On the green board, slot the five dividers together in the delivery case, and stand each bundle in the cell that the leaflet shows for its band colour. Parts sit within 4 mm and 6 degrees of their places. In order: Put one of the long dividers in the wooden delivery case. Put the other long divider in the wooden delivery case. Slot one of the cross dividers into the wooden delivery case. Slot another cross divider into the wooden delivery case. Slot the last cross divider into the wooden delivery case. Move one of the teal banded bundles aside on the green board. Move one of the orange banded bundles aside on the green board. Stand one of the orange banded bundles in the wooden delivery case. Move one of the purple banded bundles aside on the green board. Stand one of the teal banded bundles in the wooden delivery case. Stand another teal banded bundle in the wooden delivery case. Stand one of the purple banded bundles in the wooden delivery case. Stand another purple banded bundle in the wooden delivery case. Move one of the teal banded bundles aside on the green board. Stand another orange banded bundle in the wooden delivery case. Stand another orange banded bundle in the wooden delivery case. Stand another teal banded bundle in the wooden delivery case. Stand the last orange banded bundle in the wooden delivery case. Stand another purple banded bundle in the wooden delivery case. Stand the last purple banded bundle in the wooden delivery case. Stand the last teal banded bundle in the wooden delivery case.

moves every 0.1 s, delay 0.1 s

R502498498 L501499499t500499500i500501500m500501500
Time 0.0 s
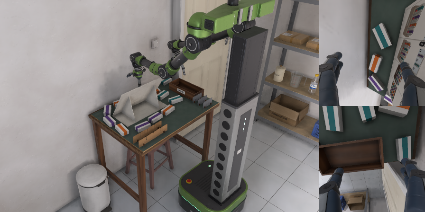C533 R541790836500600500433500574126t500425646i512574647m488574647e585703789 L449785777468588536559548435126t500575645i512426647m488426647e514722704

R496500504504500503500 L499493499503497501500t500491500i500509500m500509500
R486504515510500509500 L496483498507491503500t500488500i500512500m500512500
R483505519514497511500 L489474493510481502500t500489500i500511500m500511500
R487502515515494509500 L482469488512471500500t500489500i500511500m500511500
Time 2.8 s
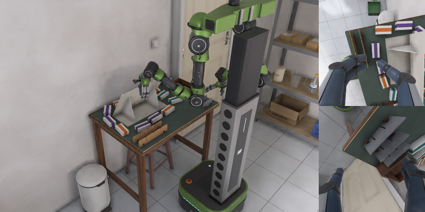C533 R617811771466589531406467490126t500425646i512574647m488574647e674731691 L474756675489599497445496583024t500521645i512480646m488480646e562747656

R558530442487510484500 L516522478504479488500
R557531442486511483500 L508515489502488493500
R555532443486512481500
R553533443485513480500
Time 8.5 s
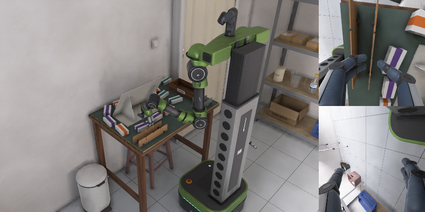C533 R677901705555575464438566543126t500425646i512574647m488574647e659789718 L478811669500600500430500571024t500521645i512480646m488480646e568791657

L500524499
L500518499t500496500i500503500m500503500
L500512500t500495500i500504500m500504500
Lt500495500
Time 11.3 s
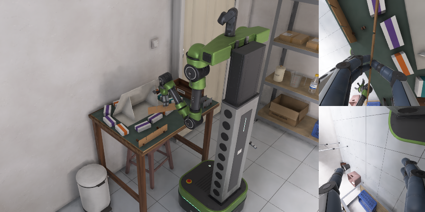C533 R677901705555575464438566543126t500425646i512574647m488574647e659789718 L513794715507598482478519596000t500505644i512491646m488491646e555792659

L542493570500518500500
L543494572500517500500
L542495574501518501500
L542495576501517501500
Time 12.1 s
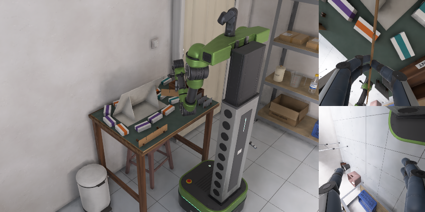C533 R677901705555575464438566543126t500425646i512574647m488574647e659789718 L539791763497598481516519597000t500505644i512491646m488491646e551785692

L535501579504516501500t500477487i500520490m500520490
L533502579504516501500
L531504578504515500500
L528506576504515500500
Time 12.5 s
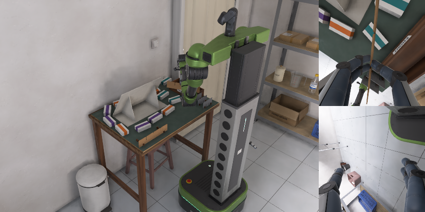C533 R677901705555575464438566543126t500425646i512574647m488574647e659789718 L550792789492598484533518593000t500505644i512491646m488491646e554776709

L525508573505514500500
L523511570505514500500
L518514560505513500500
L514517548505511500500
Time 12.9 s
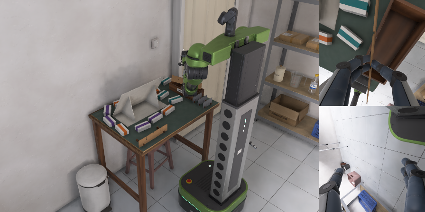C533 R677901705555575464438566543126t500425646i512574647m488574647e659789718 L558795813490599489547515587000t500505644i512491646m488491646e556764724

L508513530504507500500
L504508514503504500500
hold
hold
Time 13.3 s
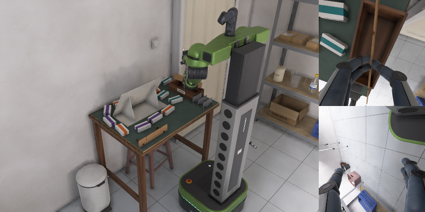C533 R677901705555575464438566543126t500425646i512574647m488574647e659789718 L561799823489599493554512583000t500505644i512491646m488491646e557760728

hold
hold
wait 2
L499498498
hold
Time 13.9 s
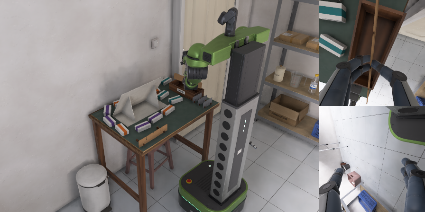C533 R677901705555575464438566543126t500425646i512574647m488574647e659789718 L561799823489599493555512583000t500505644i512491646m488491646e557760727

hold
hold
L500501500501500500500
L501503500502500499500
L501506500
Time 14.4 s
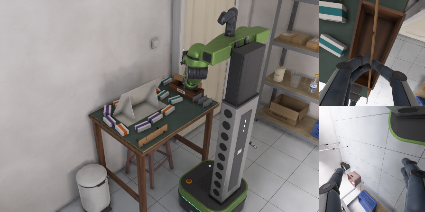C533 R677901705555575464438566543126t500425646i512574647m488574647e659789718 L561799823489599494555511583000t500505644i512491646m488491646e557760727

L501508499
L503508496
L504507494
L503508495499500498500
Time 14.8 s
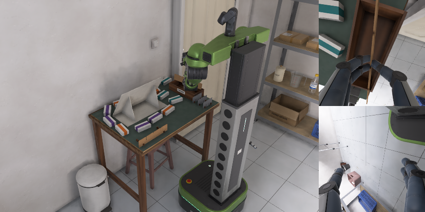C533 R677901705555575464438566543126t500425646i512574647m488574647e659789718 L562802823490599495555510583000t500505644i512491646m488491646e557762726

L501510497498501497500
L498513500498502496500
L496515501498504496500
L497517501498508497500
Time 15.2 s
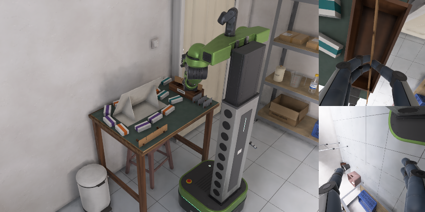C533 R677901705555575464438566543126t500425646i512574647m488574647e659789718 L562806823493599493557510582000t500505644i512491646m488491646e556761726

L499518501499512498500t500478487i500520489m500521489
L501518500500514499500
L501518499500514500500
L500516499501510500500
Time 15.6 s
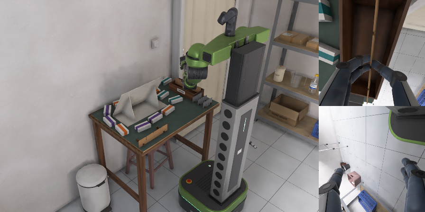C533 R677901705555575464438566543126t500425646i512574647m488574647e659789718 L561813823493599492568510573000t500505644i512491646m488492646e555759728

L500514499501506500500
L499511499
L499509499500501500500
hold
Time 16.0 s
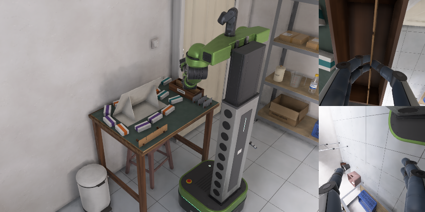C533 R677901705555575464438566543126t500425646i512574647m488574647e659789718 L561817823493600493571510569000t500505644i512491646m488492646e555759728

Lt500483491i500516492m500516492
L500500499t500494498i500506498m500506498
Lt500501500i500499500m500499500
Lt500502500i500498500m500498500
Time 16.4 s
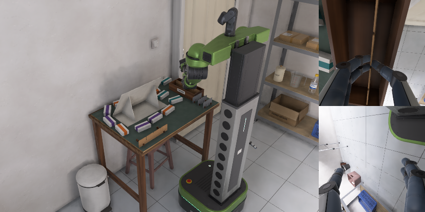C533 R677901705555575464438566543126t500425646i512574647m488574647e659789718 L561818823493600493572510569000t500507645i512491646m488491646e555759728

Lt500501499
hold
hold
Lt500499500
Lt500501500i500498500m500499500
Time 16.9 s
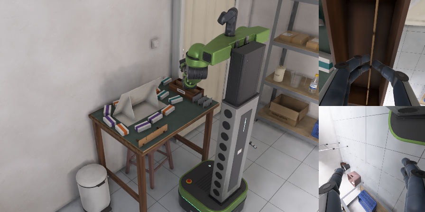C533 R677901705555575464438566543126t500425646i512574647m488574647e659789718 L561818823493600493572510569002t500508644i512489646m488489646e555759728

hold
Lt500502500i500499500m500499500
Lt500503500i500501500
Lt500504500i500501500
Lt500503501
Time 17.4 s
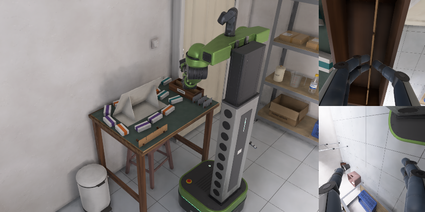C533 R677901705555575464438566543126t500425646i512574647m488574647e659789718 L561818823493600493572510569005t500510645i512488646m488488646e555759728

Lt500502501
Li500499501
Lt500501500
L499496498
L499491498
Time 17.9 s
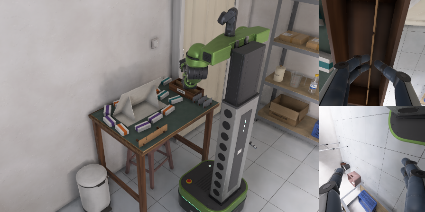C533 R677901705555575464438566543126t500425646i512574647m488574647e659789718 L561818823493600493572510569008t500513645i512487647m488488646e555759728

L499485498
L499479498
L499476496501500500500t500508500i500493499m500492500
L498475493502499499500
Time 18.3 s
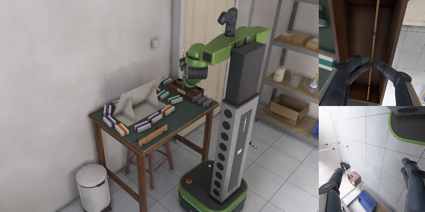C533 R677901705555575464438566543126t500425646i512574647m488574647e659789718 L561814823493600493572510569009t500514645i512487647m488488646e555759728

L494480483504498498500t500506500
L488486470505497497500i500497500
L481494454504496496500
L476500441503494495500
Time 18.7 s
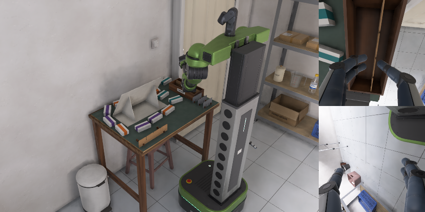C533 R677901705555575464438566543126t500425646i512574647m488574647e659789718 L559807817495600498570505571023t500521645i512481646m488480646e553768719

L472505432501493495500
L470507426498492495500
L468508423496491495500
L467508421495491495500
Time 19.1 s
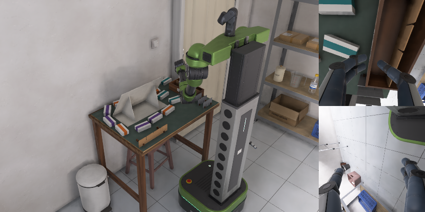C533 R677901705555575464438566543126t500425646i512574647m488574647e659789718 L551808799500600499565500576023t500521645i512481646m488480646e550779704

L467508421494490494500
L466507421493489494500
L466506421492487494500
L466505421492486494500
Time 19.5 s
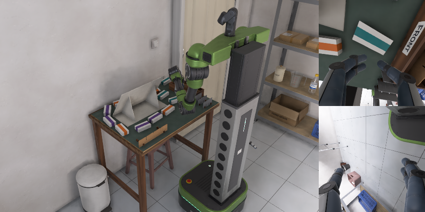C533 R677901705555575464438566543126t500425646i512574647m488574647e659789718 L539811770508599494555501583024t500521645i512481646m488480646e549789681

L466504421492484494500
L466503421492483494500
L466502422492481494500
L466501424493479494500
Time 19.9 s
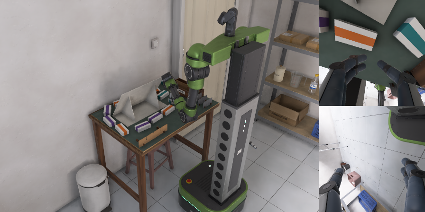C533 R677901705555575464438566543126t500425646i512574647m488574647e659789718 L530812748516598489542503591024t500521645i512481646m488480646e550791668

L467500426494477495500
L468499427495476495500
L469497429496475496500
L470496432497474496500
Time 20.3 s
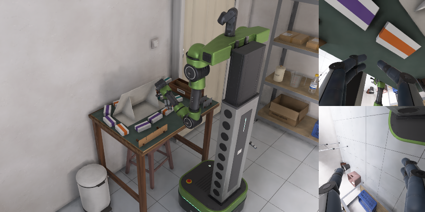C533 R677901705555575464438566543126t500425646i512574647m488574647e659789718 L518812721526596489515507599024t500521645i512481646m488480646e559792655

L470495434498473498500
L471494437499472499500
L471493438499472500500
L472492438499472502500
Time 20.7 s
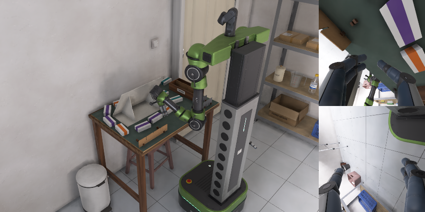C533 R677901705555575464438566543126t500425646i512574647m488574647e659789718 L508810700532595497485508599024t500521645i512481646m488480646e566791653

L471491438500472504500
L471490437500472506500
L471489437499473509500
L470489436498473511500
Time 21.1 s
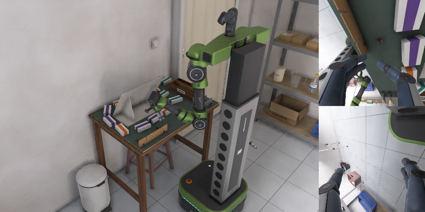C533 R677901705555575464438566543126t500425646i512574647m488574647e659789718 L499807680527596508455506589024t500521645i512481646m488480646e568791657

L472495440497476512500
L475505447497481511500
L481510461497487508500
L488509477
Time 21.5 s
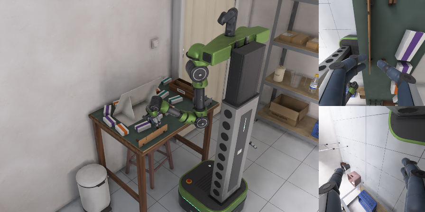C533 R677901705555575464438566543126t500425646i512574647m488574647e659789718 L490806661513599511433500574024t500521645i512481646m488480646e568791660

L494505490
hold
hold
hold
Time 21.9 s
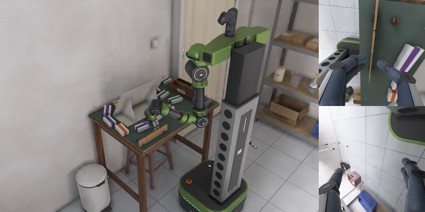C533 R677901705555575464438566543126t500425646i512574647m488574647e659789718 L488807657510599510430499571024t500521645i512481646m488480646e568791660

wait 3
L501500501
hold
hold
L500500500
hold
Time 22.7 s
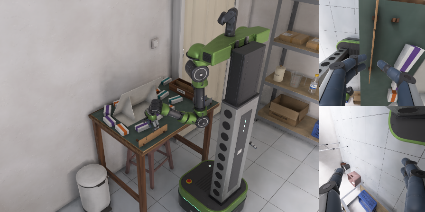C533 R677901705555575464438566543126t500425646i512574647m488574647e659789718 L488808658510599510430500571024t500521645i512481646m488480646e569791660

hold
L500514500
L500528501499499499500
L500535501
L500531500t500496500i500503500m500503500
L500520500i500504500m500504500
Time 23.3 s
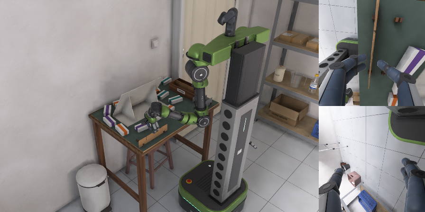C533 R677901705555575464438566543126t500425646i512574647m488574647e659789718 L488816658511599510430501571023t500521645i512481646m488480646e572791661

Lt500496500m500504500
Lt500495500i500504500m500504500
Li500504500m500504500
Lt500495500i500504500m500504500
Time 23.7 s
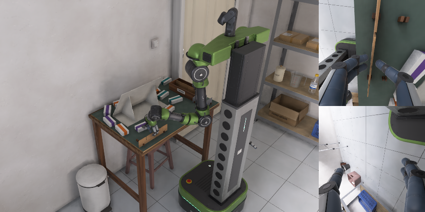C533 R677901705555575464438566543126t500425646i512574647m488574647e659789718 L487819658511599509429501571013t500515645i512485646m488485646e573790661

Lt500495500i500504500m500504500
Lt500495500i500504500m500504500
Lt500495500i500504500m500504500
Lt500495500i500504500m500504500
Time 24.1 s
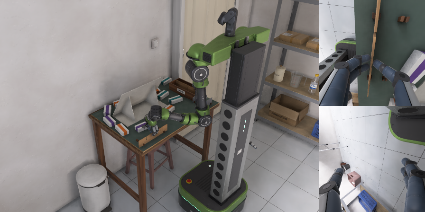C533 R677901705555575464438566543126t500425646i512574647m488574647e659789718 L487819658510599509429501571003t500510645i512489646m488489646e573790661

L500498500i500504500m500505500
L500489500t500496498i500503499m500503499
L501478501500501500500t500486492i500511495m500510495
L504467506500504499500t500477486i500518491m500517491
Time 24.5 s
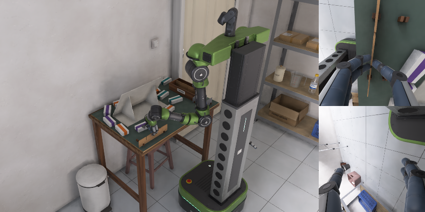C533 R677901705555575464438566543126t500425646i512574647m488574647e659789718 L487818658510599509429501571000t500508646i512491647m488491647e572791661

L510460514499508497500t500475484i500520489m500520489
L519462529498514495500t500476485
L528469544497518493500t500477486
L533479553496520493500
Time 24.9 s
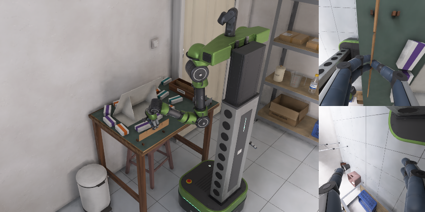C533 R677901705555575464438566543126t500425646i512574647m488574647e659789718 L490807662513599507435503576000t500506644i512492646m488492646e569791659

L535487557496519494500
L535493557497518495500
L534496557497517495500
L533499557498516496500
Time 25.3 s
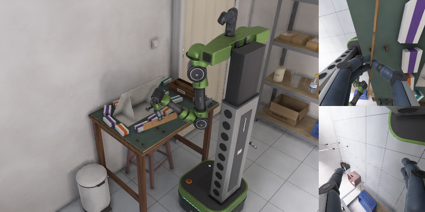C533 R677901705555575464438566543126t500425646i512574647m488574647e659789718 L502801682521598498456512589000t500506644i512492646m488492646e570791654

L532500557498515496500
L532501558498515497500
L532501559498515498500
L533501562498516498500
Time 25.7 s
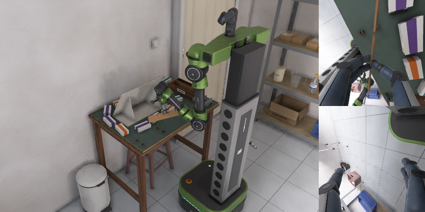C533 R677901705555575464438566543126t500425646i512574647m488574647e659789718 L513801700523597490472517595000t500506644i512492646m488492646e565791651

L534502565498516498500
L534501569499516499500
L535501572499516499500
L535500575500517500500
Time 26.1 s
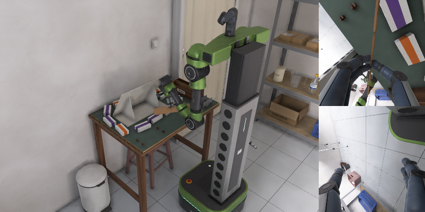C533 R677901705555575464438566543126t500425646i512574647m488574647e659789718 L523802721522596483490520597000t500506644i512492646m488492646e556792658

L536500578500517500500
L535499580500517501500
L534497582501517501500
L532496582502517502500
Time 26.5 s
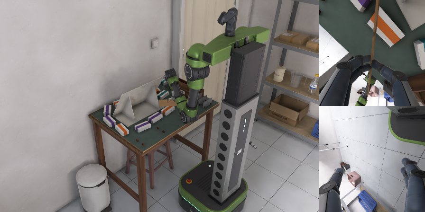C533 R677901705555575464438566543126t500425646i512574647m488574647e659789718 L534802746517596477509522597000t500506644i512492646m488492646e549790676

L531494582502517502500
L529493582503516502500
L528492582504516502500
L525491582505516502500
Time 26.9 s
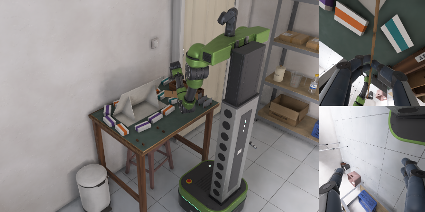C533 R677901705555575464438566543126t500425646i512574647m488574647e659789718 L544800773511596475527521594000t500506644i512492646m488492646e549782698

L522490582506516502500
L519489580507516502500
L516491577507516502500t500478487i500521489m500520489
L511498566507514502500
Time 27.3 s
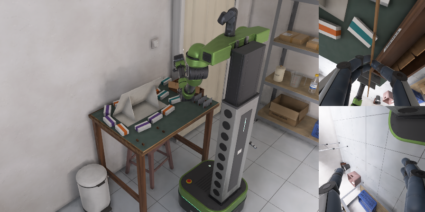C533 R677901705555575464438566543126t500425646i512574647m488574647e659789718 L551797800504598479543517589000t500506644i512492646m488492646e550769718

L507506552507512501500
L503508532506508501500
hold
hold
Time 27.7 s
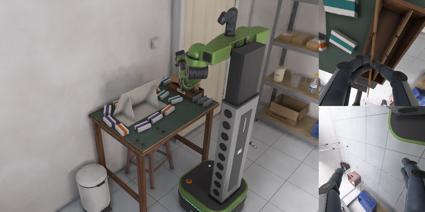C533 R677901705555575464438566543126t500425646i512574647m488574647e659789718 L553798815501599483553514584000t500506644i512492646m488492646e551761726

hold
hold
hold
hold
hold
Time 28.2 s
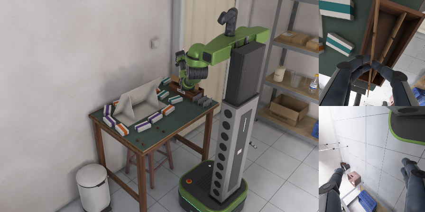C533 R677901705555575464438566543126t500425646i512574647m488574647e659789718 L553799817500599486554512583000t500506644i512492646m488492646e551761726

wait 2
L501499497501501500500
L502500495
L502502495501501499500
L501503496
L500506498
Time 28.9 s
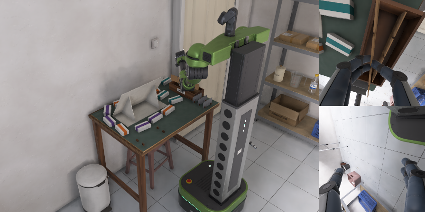C533 R677901705555575464438566543126t500425646i512574647m488574647e659789718 L554799816500599486555511583000t500506644i512492646m488492646e551762725

L500507498
L503508496
L504507494
L504508495499500499500
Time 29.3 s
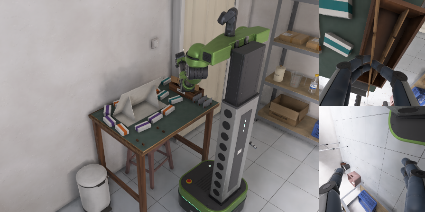C533 R677901705555575464438566543126t500425646i512574647m488574647e659789718 L554802816501599487555511583000t500506644i512492646m488492646e551763724

L501510497498501497500
L498513500497502496500
L496515502497504496500
L497517502498508497500
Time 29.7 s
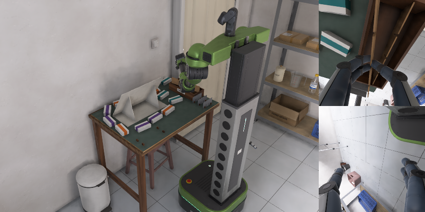C533 R677901705555575464438566543126t500425646i512574647m488574647e659789718 L554806815503599484557511582000t500506644i512492646m488492646e550762725

L499518501500511498500t500479488i500521488
L500518499500514499500
L501518499500514500500
L501516499500511500500
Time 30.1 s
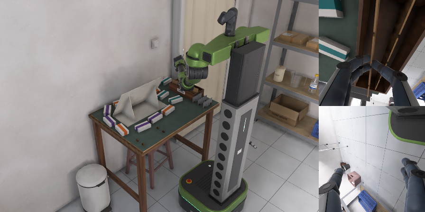C533 R677901705555575464438566543126t500425646i512574647m488574647e659789718 L554812816503598482567511574000t500506644i512492646m488492646e549760727

L500514499
L500511499
L500508499
L500505499501500500500
